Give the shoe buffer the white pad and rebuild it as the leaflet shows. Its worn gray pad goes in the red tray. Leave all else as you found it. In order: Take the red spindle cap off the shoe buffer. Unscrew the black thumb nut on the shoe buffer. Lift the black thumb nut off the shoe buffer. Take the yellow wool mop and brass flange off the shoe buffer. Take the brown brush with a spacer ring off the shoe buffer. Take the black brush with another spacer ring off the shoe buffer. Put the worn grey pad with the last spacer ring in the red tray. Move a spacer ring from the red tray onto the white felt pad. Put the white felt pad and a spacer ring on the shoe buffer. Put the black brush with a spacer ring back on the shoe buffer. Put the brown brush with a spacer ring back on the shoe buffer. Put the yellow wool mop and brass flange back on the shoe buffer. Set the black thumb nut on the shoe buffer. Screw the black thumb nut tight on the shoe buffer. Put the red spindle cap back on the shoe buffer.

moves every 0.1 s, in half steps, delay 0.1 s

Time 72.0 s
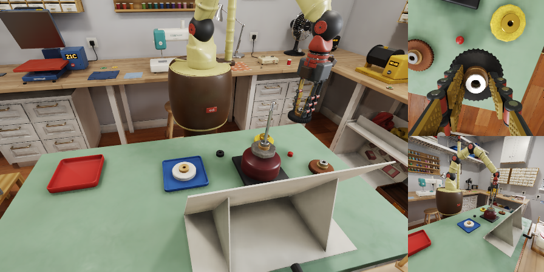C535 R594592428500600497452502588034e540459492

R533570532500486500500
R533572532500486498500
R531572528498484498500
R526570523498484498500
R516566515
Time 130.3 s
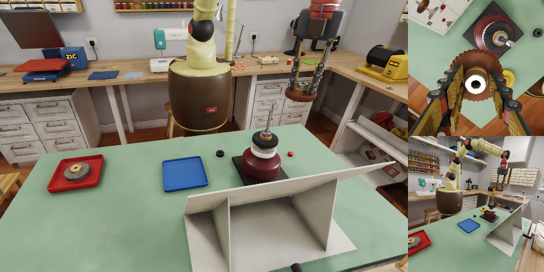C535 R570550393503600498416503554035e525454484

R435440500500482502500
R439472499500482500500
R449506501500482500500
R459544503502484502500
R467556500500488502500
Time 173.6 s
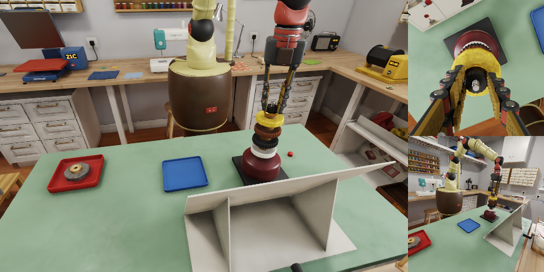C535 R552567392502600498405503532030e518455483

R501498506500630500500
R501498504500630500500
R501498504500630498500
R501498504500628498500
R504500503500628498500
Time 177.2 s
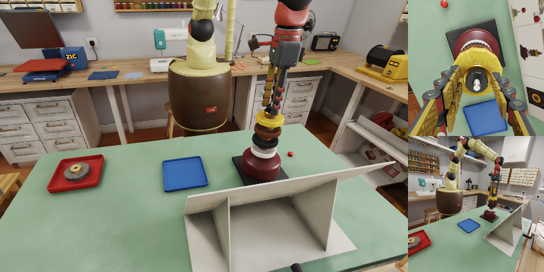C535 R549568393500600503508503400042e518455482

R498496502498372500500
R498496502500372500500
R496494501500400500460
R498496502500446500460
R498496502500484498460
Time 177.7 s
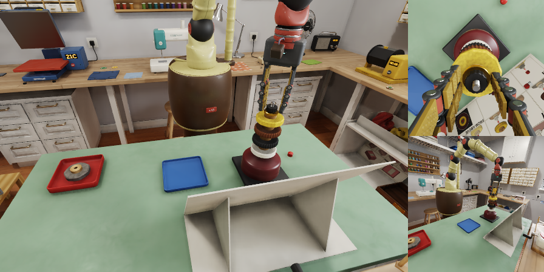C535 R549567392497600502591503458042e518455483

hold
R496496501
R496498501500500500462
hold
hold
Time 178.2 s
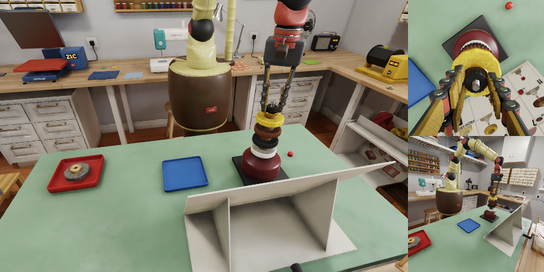C535 R549567392498600502593502464030e518455483

hold
hold
R498498502500526500500
R498498502500572500500
R498498502500608500500
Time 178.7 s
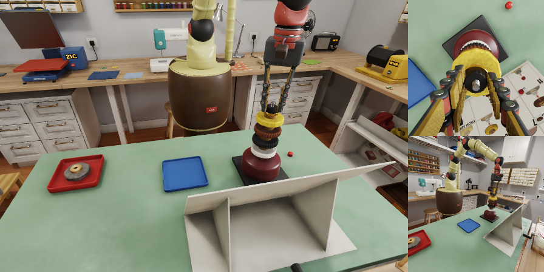C535 R549567392498600502591502459029e518455482

R496498501500622500500
R496498501500624500500
R496498501500624500500
R495498503500624500500
R495498503500624500500
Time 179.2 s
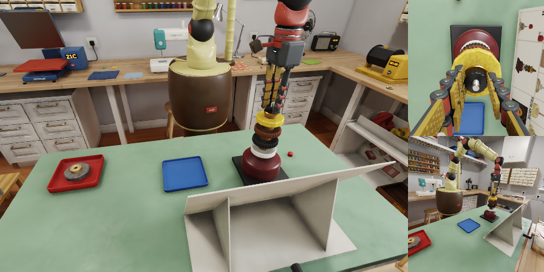C535 R549567393500600503514502401029e518455483

R495498503500624500500
R495498503500622500500
R495498505500622500500
R497496506500624500500
R497496506500624500500
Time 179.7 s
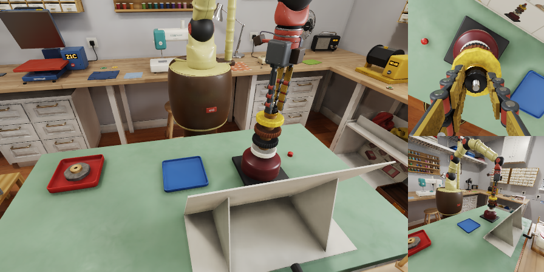C535 R551567394502600501420502440029e518455483

R497496506500624500500
R497496506500624500500
R499498506500624498500
R499498506500624498500
R499498506500624498500
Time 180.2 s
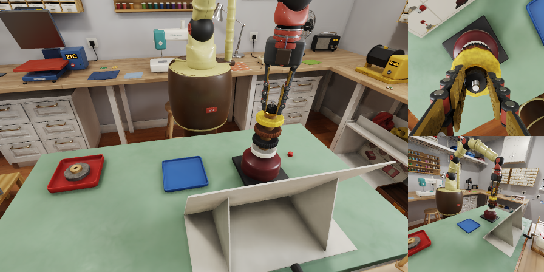C535 R552567392502600498409503542029e518455483

R499498506500624498500
R499498506500624498500
R501498506500624498500
R501498504500624498500
R501498504500624500500
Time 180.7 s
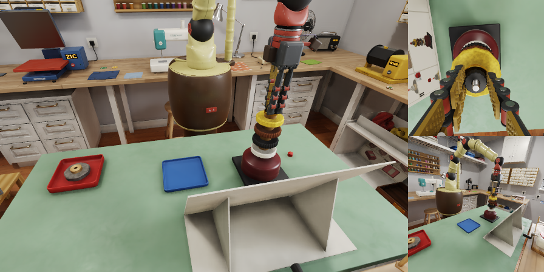C535 R552568391499600497493503600030e518455483

R499496504500626500500
R499496504500600500500
R497496504500554500500
R497496504500518500500
hold
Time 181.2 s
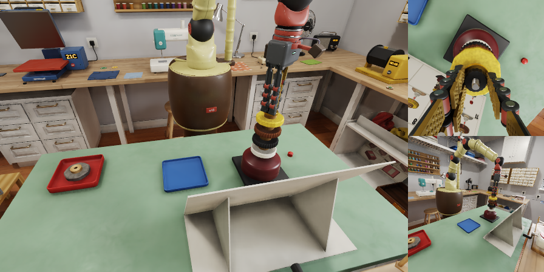C535 R551568390498600499571503570030e518455483

hold
R497496504500500500515
R497496504500500500512
hold
hold
hold
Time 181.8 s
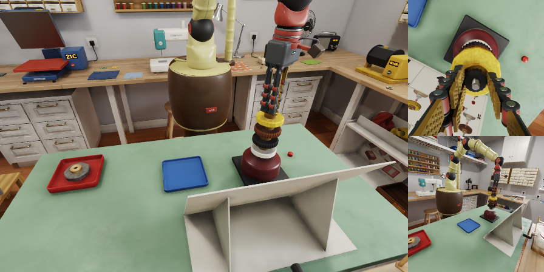C535 R551568390498600499573503569033e518455483

hold
R498498502500492500500
R498498502500452500500
R498498502500406500500
R498496502500380500500
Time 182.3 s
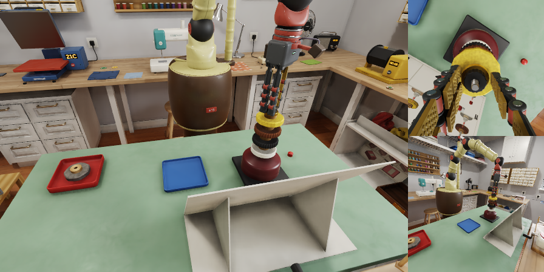C535 R551568391498600498564503577042e518455483

R498496502500374500500
R498496502500374498500
R498496502500374498500
R498496502500376500500
R498496502500382500460
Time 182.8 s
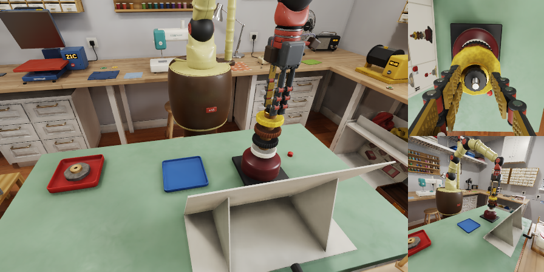C535 R552568392501600498464503593042e518455483

R498496502500422500460
R498496502500468500460
hold
hold
R496498501500500500464
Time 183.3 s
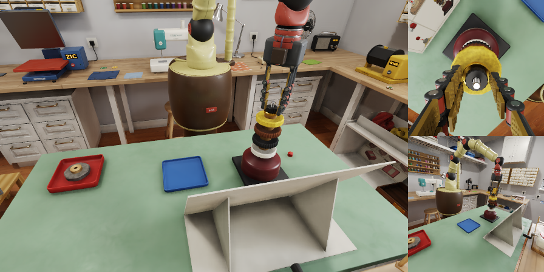C535 R553567393502600498420502559035e518455483

Re504498489
hold
hold
hold
R498498502500508500500
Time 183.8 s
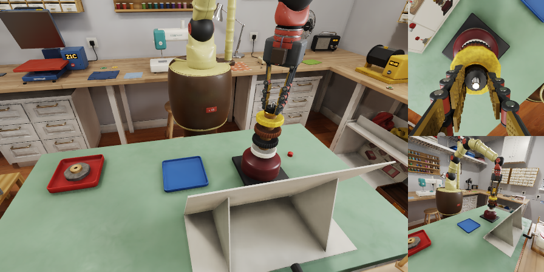C535 R553567393501600498420502559030e518455482

R498498502500548500500
R498498502498596500500
R498498502498624500500
R499498504500628498500
R498498502500628498500
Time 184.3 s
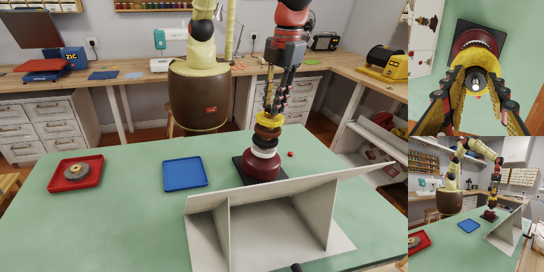C535 R552568392500600497460503591030e519455482

R495496503498628498500
R497496504500628500500
R497496504500620500500
R497496504500580500500
R497496504500536500500
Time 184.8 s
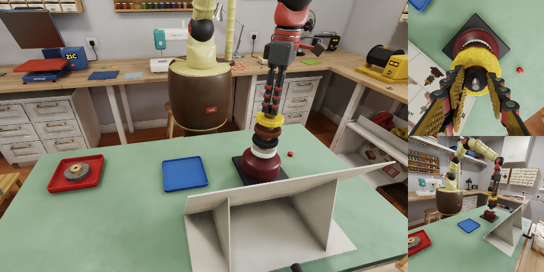C535 R551568390498600498561503579030e518455482

hold
hold
R497496504500502500514
R497496504500502500512
hold
hold
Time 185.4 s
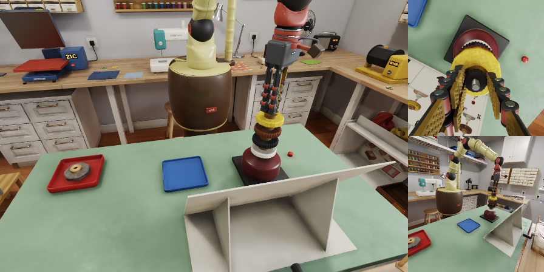C535 R550568390498600498573503569029e518455482

R498496502500500500500
hold
R498498500500492500500
R498498502500452500500
R498498502500406500500
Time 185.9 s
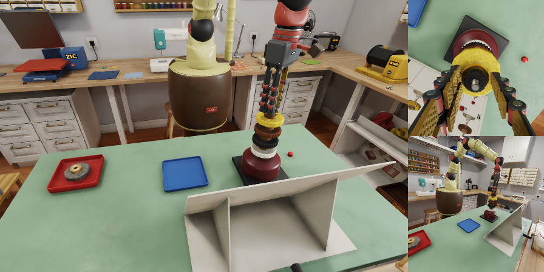C535 R551568390498600499572503570042e518455482

R497496504500380500500
R497496504500376500500
R498496502500374500500
R498498502500374500500
R498498502500374498500
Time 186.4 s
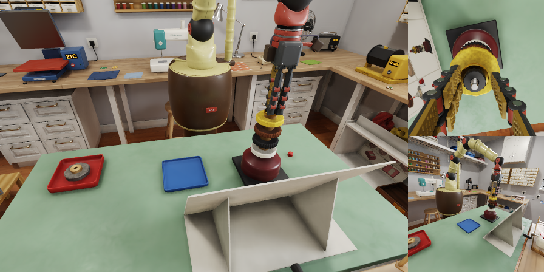C535 R552568391500600497485503599042e518455483

R498496502500382498460
R496496501500424500460
R498496502500468500460
hold
R498496502500500500463
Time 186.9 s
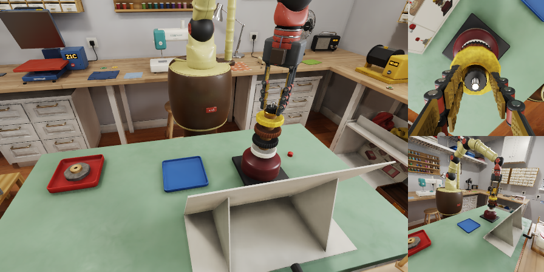C535 R552568393502600498420503560037e518455483

hold
hold
hold
R498498502500508500500
R498498500500550500500
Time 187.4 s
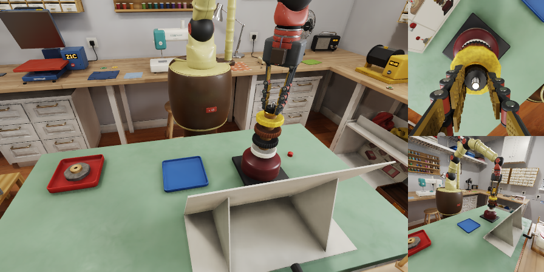C535 R552568393502600498419503559030e518455482

R498498502500596500500
R499498504500622500500
R500496502500628500500
R499496504500628498500
R497498504498630500500
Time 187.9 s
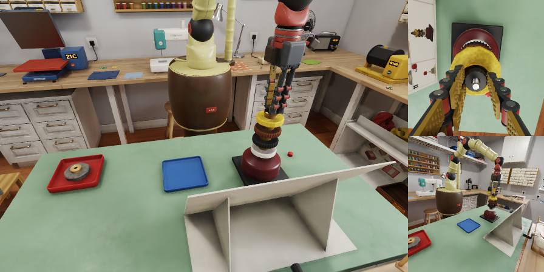C535 R552568391500600498480502598031e519455482

R497496504500630500500
R497498504500622500500
R497498504500580498500
R497498504500534498500
hold
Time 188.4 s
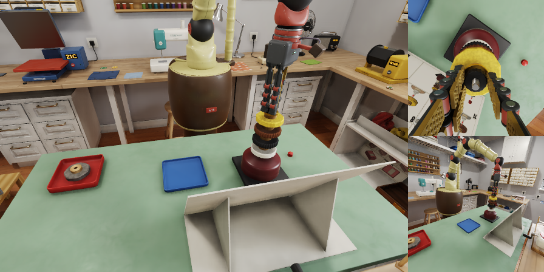C535 R551568390498600498570503571030e518455483

hold
R497496504500502500514
R497496504500502500512
hold
hold
hold
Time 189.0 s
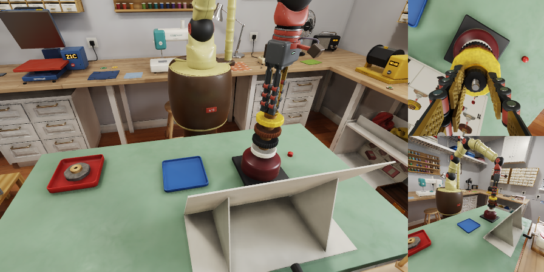C535 R551568391498600498573503569034e518455483

hold
R498498500500474500500
R498496502500428500500
R498496502500390500500
R498494502500376500500
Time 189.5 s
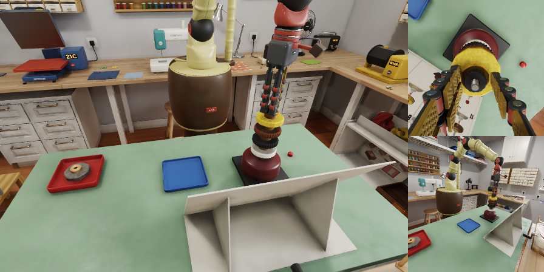C535 R551568391498600498557503582042e518455483

R498496502500374500500
R498496502500374500500
R498496502500374500500
R496496501500376500500
R496496501500402500460
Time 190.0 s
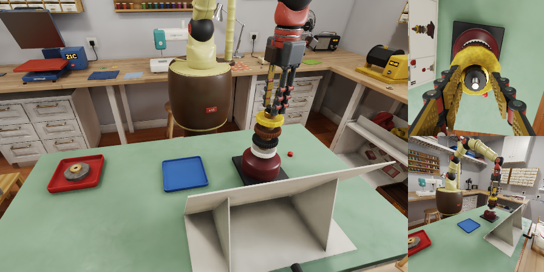C535 R552567392501600497454503589042e518455483

R495496503500446500460
R498496502500484500460
hold
R498498502
R498498502500500500461
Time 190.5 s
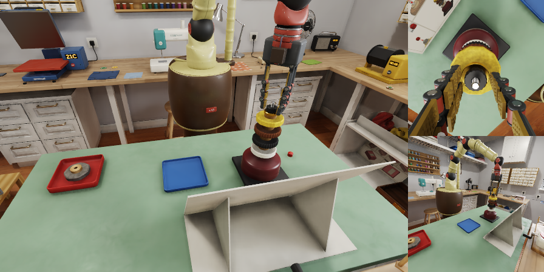C535 R552567393502600498420503560038e518455483

hold
hold
hold
hold
R498496502500526500500
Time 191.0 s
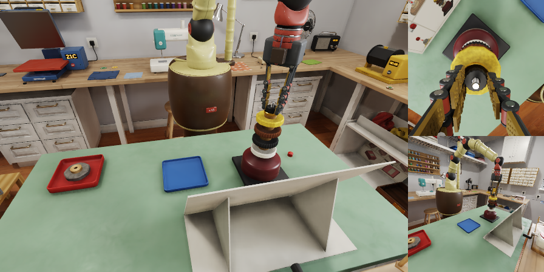C535 R552567393502600498420503559030e518455483

R498498502500572500500
R498498502500612500500
R498498502500628498500
R497498504500630498500
R497498504500628500500
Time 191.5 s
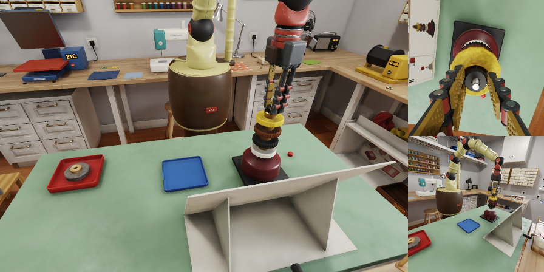C535 R552567391500600497470503595031e518455482

R497498504500628500500
R497498504500628500500
R497498504500602500500
R497498504500556500500
R497498506500520500500
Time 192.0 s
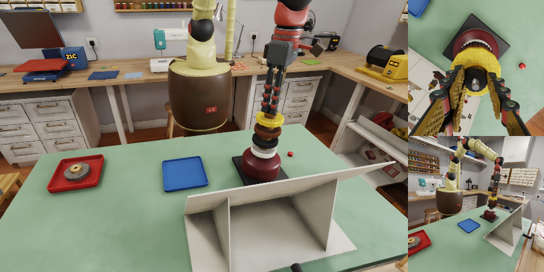C535 R551568390498600498566503575030e518455483

hold
hold
R497496506502508500500
R497496506502516500500
R497496506502520498500
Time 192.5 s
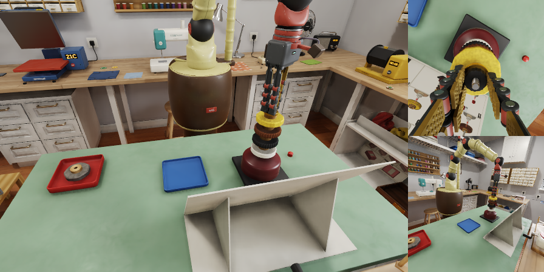C535 R551568390498600498574503568029e518455483

R497496506500520498500
R497496504500514500500
hold
hold
R497492506
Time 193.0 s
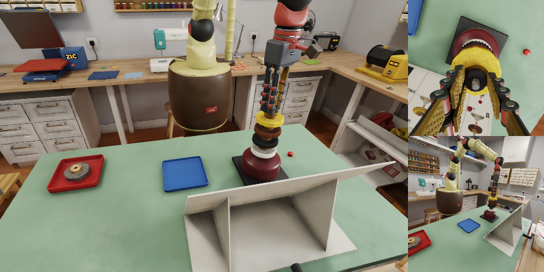C535 R550568390498600498581503558029e518455483

R497488506
hold
hold
R497488506500500500515
R497488506500500500512
hold
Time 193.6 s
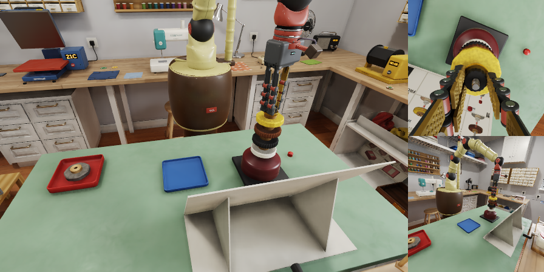C535 R550568390498600498582503558029e518455483

hold
hold
hold
hold
hold
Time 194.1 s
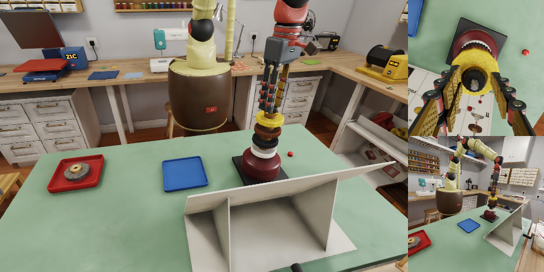C535 R550566391498600498582503558042e518454483

R498496500500472500500
R498496502500426500500
R497496504500388500500
R497496504500374500500
R498496502500372500500
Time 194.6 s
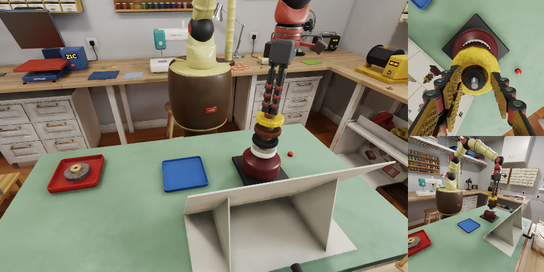C535 R551567391498600498540503592042e518455483

R498496500500372500500
R498498502500372500500
R496498501500372500500
R496496501500372500500
R496496501500372500500
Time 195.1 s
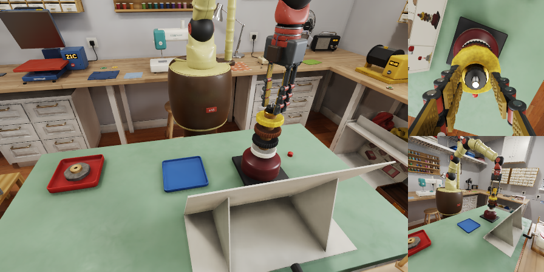C535 R552567392501600497436503576042e518455483

R498496502500372500500
R498498502500372500500
R498496502500372500500
R498496502500372500500
R498496502500372500500
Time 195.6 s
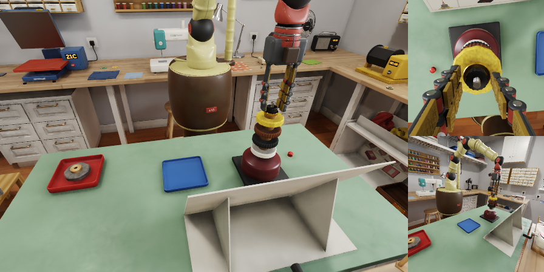C535 R552567394503600500403503476042e518455483

R498498502500372500500
R498498502500372500500
R498498502500372500500
R496496501500372500500
R495496503500372500500
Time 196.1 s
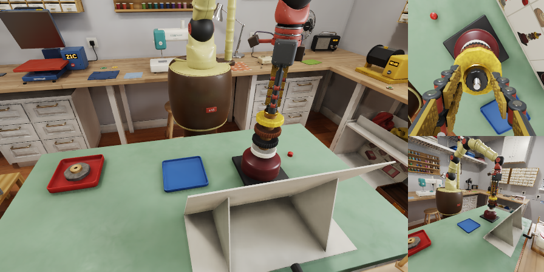C535 R550567394501600503479503402042e518455483

R496496501498372500500
R498500502498372500500
R498500502500400500460
R498500502500446500460
R498498500500484500460
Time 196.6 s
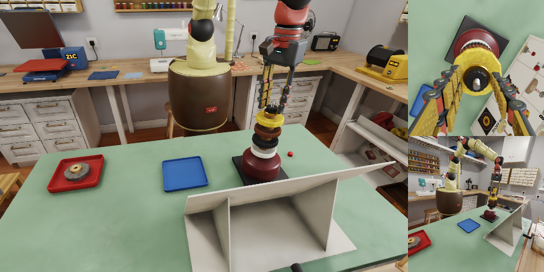C535 R549567392498600502570503429042e518455483

hold
Re502500488
R497496504500500500463
R498496502
hold
